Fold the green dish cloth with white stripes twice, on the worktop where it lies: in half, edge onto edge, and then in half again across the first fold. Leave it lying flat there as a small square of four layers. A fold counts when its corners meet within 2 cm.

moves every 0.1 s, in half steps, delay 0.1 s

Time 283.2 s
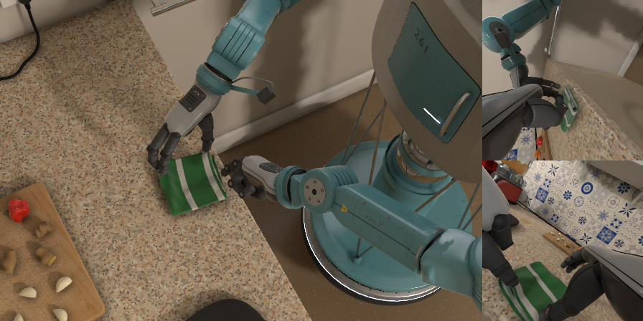C563 R491785397492594468422474443083t515498625i521595626m504595626e535777489 L511786375452584474547500412000t532422595i529390621m505460564e593714323

R511518497 L493528504
R504510499
L500504500
hold
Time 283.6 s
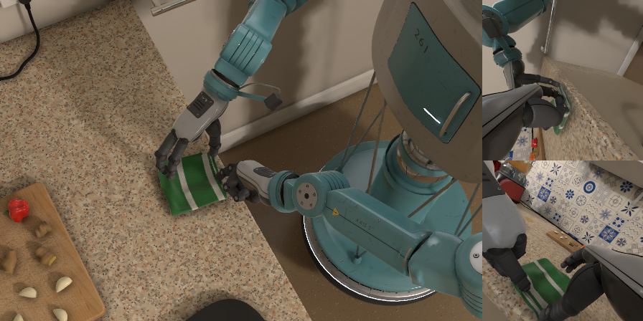C563 R492787396492594468422474443083t515498625i521595626m504595626e537778489 L510790376452584474547500412000t532422595i529390621m505460564e592718324

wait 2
R497506500 L499504501
R497512500 L499506501
R497512500 L499508501
R500508500 L500508500
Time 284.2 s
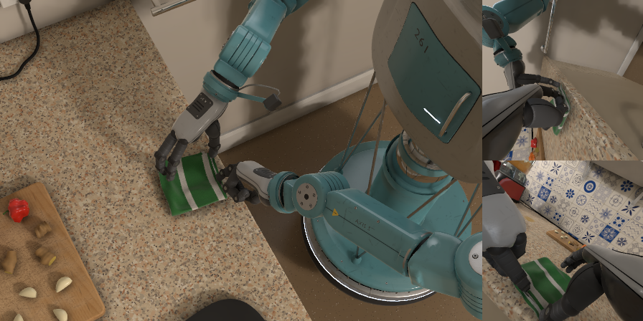C563 R492789396492595468422474443083t515498625i521595626m504595626e537778490 L510790376452584474547500412000t532422595i529390621m505460564e592719324

R500506500 L500506500
L500504500
L500502497
L501502496
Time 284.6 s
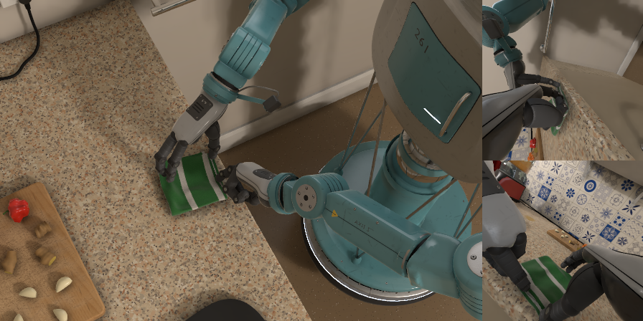C563 R492790396492594468422474443082t515498625i521595626m504595626e537778490 L510792376452584474547500412000t532422595i529390621m505460564e592719324

L501502496
L501502496
R500504500 L501500493
L501500493
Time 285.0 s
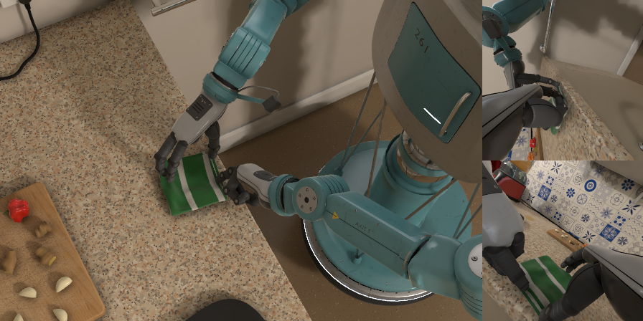C563 R492790396492595468422474443082t515498625i521595626m504595626e537778490 L510792375452584474547500412000t532422595i529390621m505460564e593719323

L501500493
Rt500500499 L500500494
Li499501501
hold
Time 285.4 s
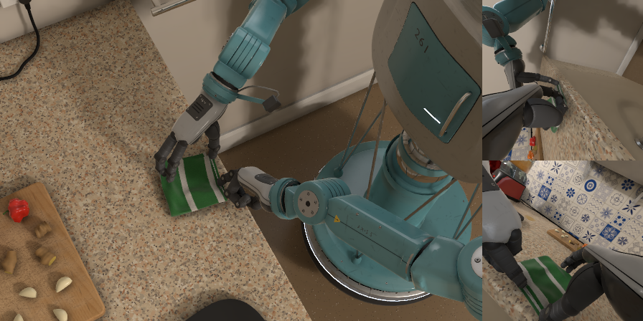C563 R492790396492595468422474443082t515498624i521595626m504595626e537778490 L511792374452584474547500412000t532422595i529390621m505460564e593719323

Rt499500500
hold
Li500501500
L500500500
L500498500i501501500
R500502500 L503494500
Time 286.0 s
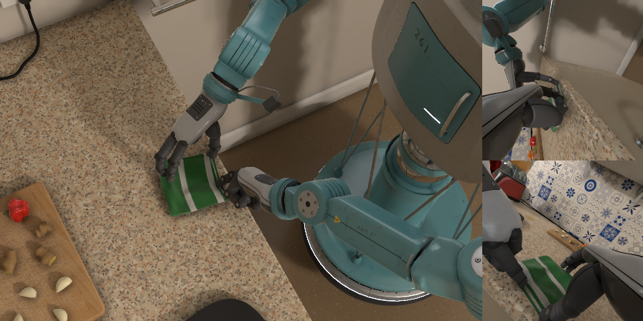C563 R492790396492595468422474443082t515498624i521595626m504595626e537778490 L511791374452584474547500412000t532422595i528391622m505460564e593719323

R500498500 L503492500i501500500
R501492501 L507486501i500499500
R501486501 L511482503e507482496
R494478506 L517472503
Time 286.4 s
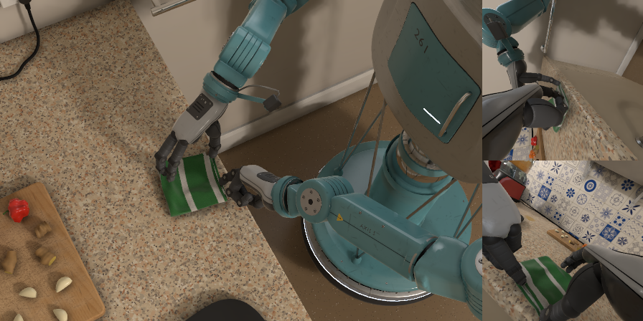C563 R492788397492594468422474443082t515498624i521595626m504595626e537778490 L512789374452584474547500412000t532422595i529390622m505460564e594717322

R483470509 L518458499
R467470510 L521450493
R453474510 L521448484
R452480509 L520454483
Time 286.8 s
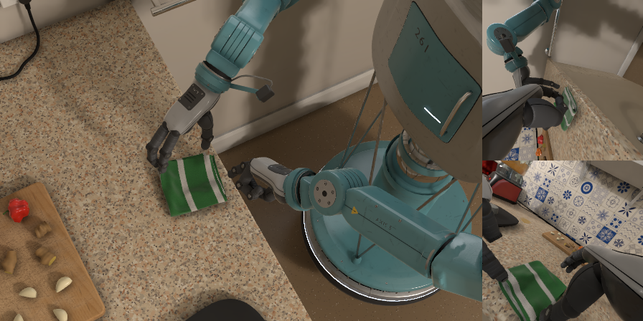C563 R486783398492595468422474443082t515498624i521595626m504595626e533774490 L516779373451584474547500412000t532422595i529390622m505460564e599709320

R462486504 L516464484
R476492501 L508478489
hold
R497500500
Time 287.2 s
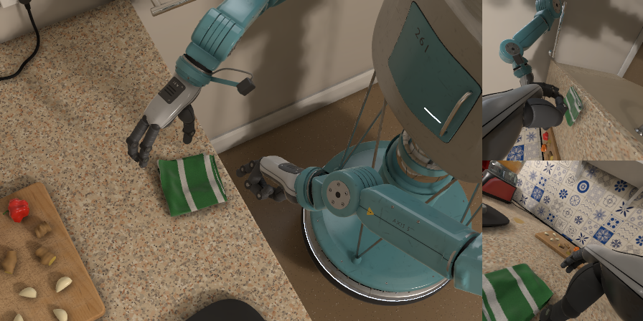C563 R480780399492594468422474443082t515498624i521595626m504595626e530772489 L519774370452584474547500412000t532422595i529390622m505460564e602704318

hold
R500500500 L500500500
R500496500501500501500 L501496499
R500482500507502504500 L507484490501500499500
R500462503513504510500 L516468479504500499500
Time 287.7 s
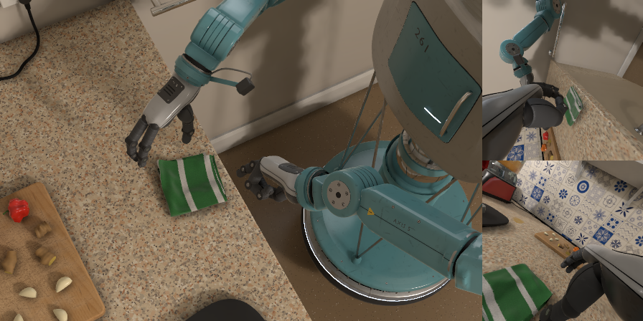C563 R480779399491595470422474443082t515498624i521595626m504595626e530771488 L519773370452584475547500412000t532422595i529390622m505460564e603702318

R496444507521506516500 L531454466510500499500
R490434516527506518500 L544448456516500496500e574468474
R484430524530506521500 L551448452521500493500e588510463
R480436531530506521500 L555454453524502493500
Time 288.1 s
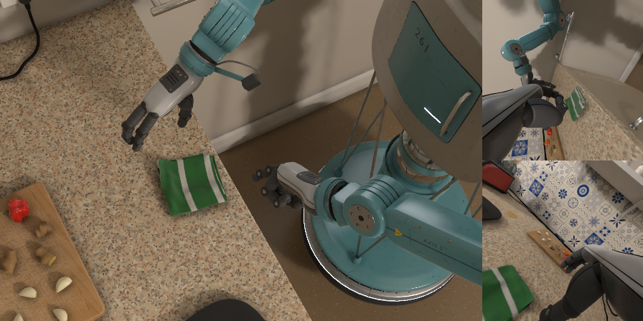C563 R478766403477596487423474442082t515498624i521595626m504595626e523764484 L527762362454587483547508412000t532422595i529390622m505460564e617698313

R480448528524506518500 L548464460521502493500
R486464523517504511500 L537474472516502496500
R490482516508502506500 L520488486508502497500
R494494506504500501500
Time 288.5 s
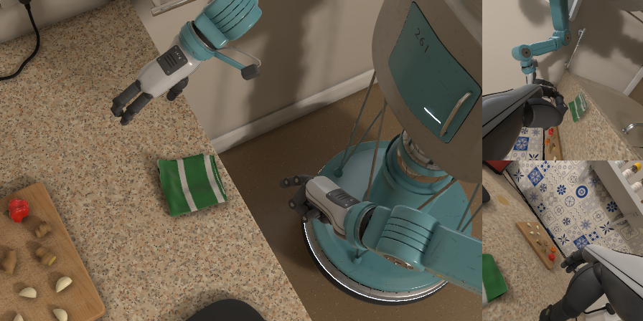C563 R474758408467595500424474441082t515498624i521595626m504595626e519758483 L536757356456590494546517413000t532422595i529390622m505460564e630704309

hold
hold
L501500499
Lt500502502
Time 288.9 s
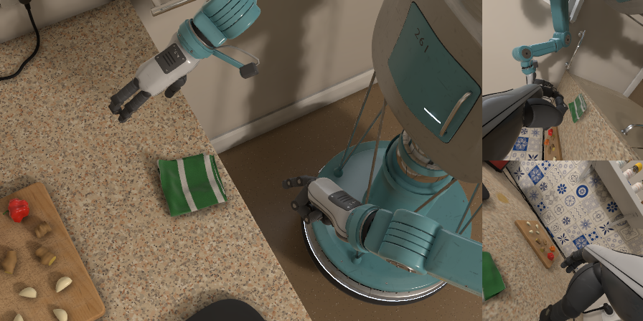C563 R474758408467595501424474440082t515498624i521595626m504595626e519758483 L536757356456590495546517413000t532422595i529390622m505460564e630705309

Lt499515515i498501501m500502512
Lt494547531i495503502m500490541
Lt488574528i493504502m499459557
Lt486572515m499435547
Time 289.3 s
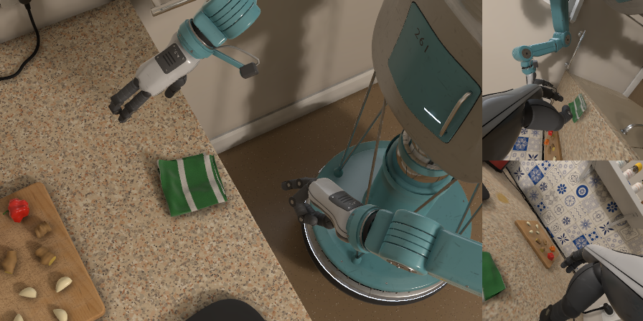C563 R474758408467595501424474440082t515498624i521595626m504595626e519758483 L536757356456590495546517413024t528461624i524392623m505452604e630705309

Lt488549500i497502501m499443522
Lt493525495
Lm500488499
hold
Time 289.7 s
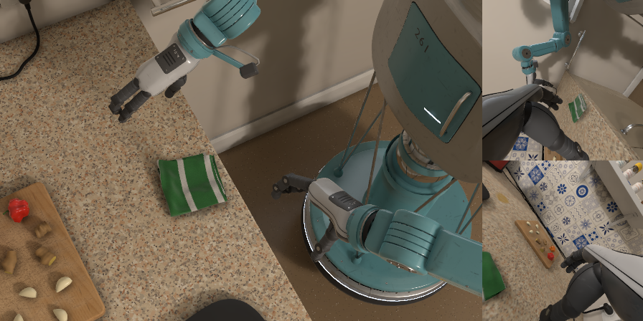C563 R474758408467595501424474440082t515498624i521595626m504595626e519758483 L536757356456590495546517413096t516511623i521394624m504396626e630705309

R499510490499500499500
R497526475494502497500
R494546455492502494500e510514479
R491566441489504492500
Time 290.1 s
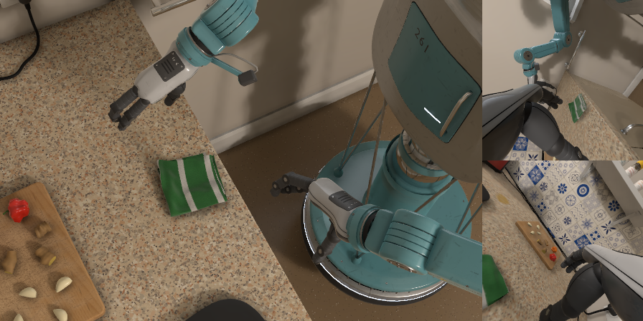C563 R473763403470595498423474442082t515498624i521595626m504595626e520760480 L536757356456590494546517413096t516512623i521394624m504394626e630705309

R490580439487504493500
R490592445489502494500
R490584462493502496500
R494562480
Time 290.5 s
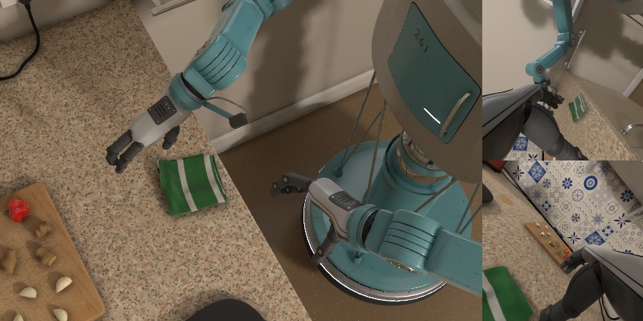C563 R471781392475596493420475446082t515498624i521595626m504595626e525765474 L536757356456590494546517413096t516512623i521394624m504394626e630705309

R494536492497500500500
R490522496
R486514497
R484510496
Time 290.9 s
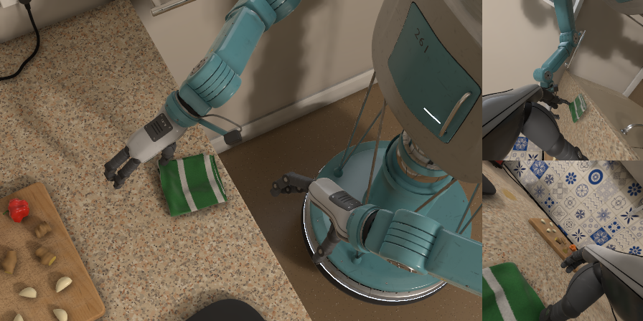C563 R470787390475596491420474446082t515498624i521595626m504595626e527766474 L536757356456590495546517413096t516512623i521394624m504394626e630705309

R484508496
R489506497
R492504497
R494504497
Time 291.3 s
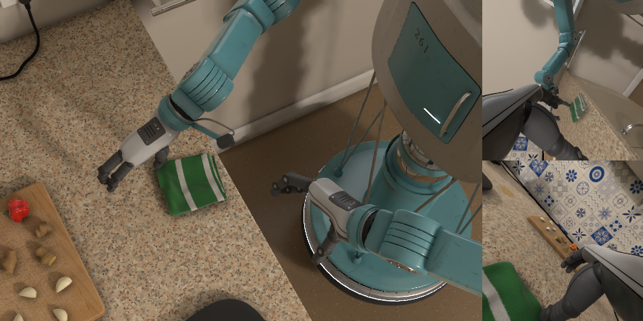C563 R467788390475596491420474446082t515498624i521595626m504595626e526765473 L536757356456590495546517413096t516512623i521394624m504394626e630705309

hold
hold
R500496500
R500490500
R499480501
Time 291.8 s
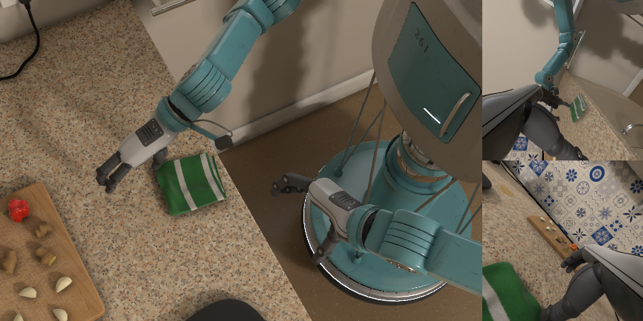C563 R467788389475596491420474446082t515498624i521595626m504595626e526765472 L536757356456590495546517413096t516512623i521394624m504394626e630705309

R500468503
R503450508501500501500
R507434516503500503500e479476510
R511426528506498503500e477474517
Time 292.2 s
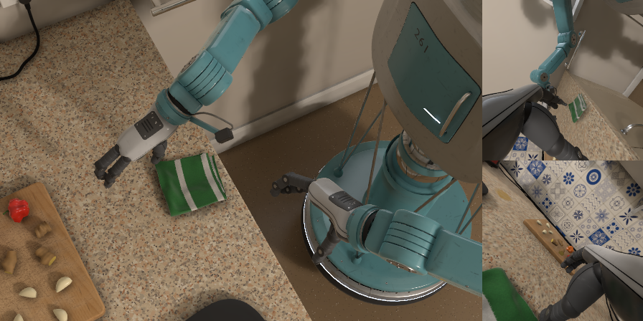C563 R467780391474596492420474446082t515498624i521595626m504595626e524762473 L536757356456590495546517413096t516512623i521394624m504394626e630705309

R514426540507498504500
R520432548508498506500
R523440554511498506500
R521452555511496506500
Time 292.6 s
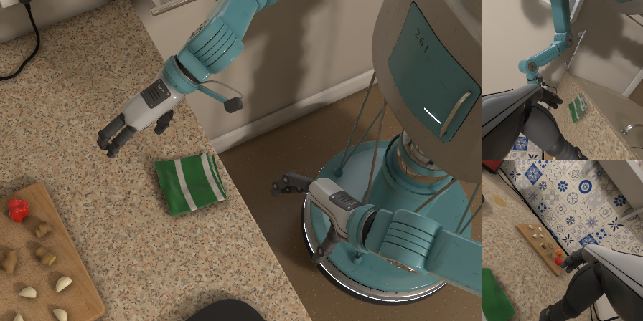C563 R470765399470595496422473443082t515498624i521595626m504595626e520758479 L536757356456590495546517413096t516512623i521394624m504394626e630705309

R517466545508498506500
R511480528506498503500
R504492513
hold
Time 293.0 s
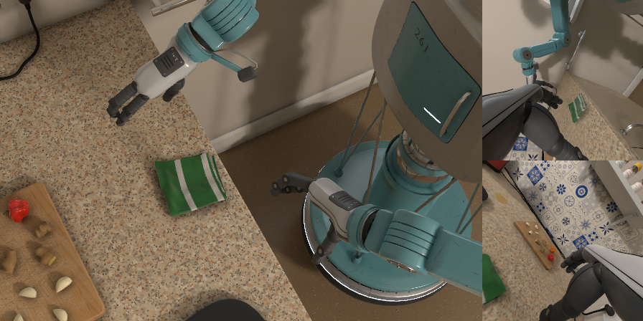C563 R473758408467594500424474440082t515498624i521595626m504595626e519757483 L536757356456590495546517413096t516512623i521394624m504394626e630705309

hold
R500500500
hold
hold
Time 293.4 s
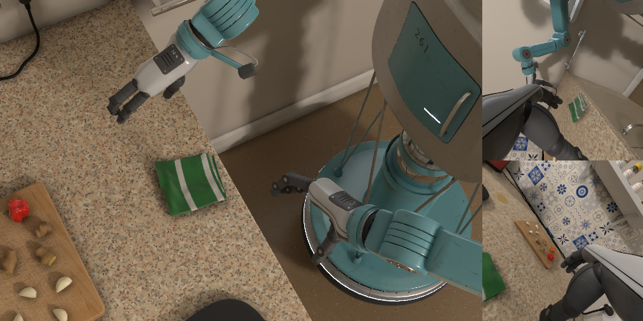C563 R473758408467594501424474440082t515498624i521595626m504595626e519757483 L536757356456590495546517413096t516512623i521394624m504394626e630705309

hold
hold
hold
hold
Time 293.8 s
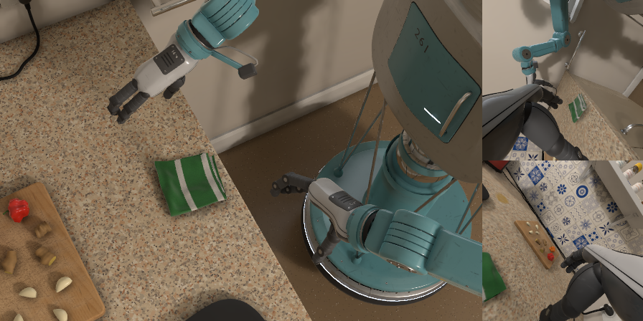C563 R473758408467594501424474440082t515498624i521595626m504595626e519757483 L536757356456590495546517413096t516512623i521394624m504394626e630705309

hold
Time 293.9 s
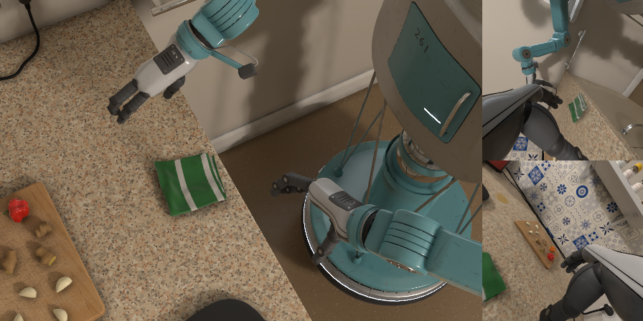C563 R473758408467594501424474440082t515498624i521595626m504595626e519757483 L536757356456590495546517413096t516512623i521394624m504394626e630705309

hold
hold
hold
hold
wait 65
done
